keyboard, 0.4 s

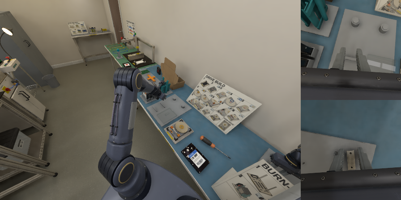R 694 701 104, -18 97 -19, -72 0 69, 30. L 116 610 632, 49 77 42, 65 0 -76, 24. Camera 736, 0 71 70, 100 0 0

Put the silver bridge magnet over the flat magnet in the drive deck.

R> f5 x22
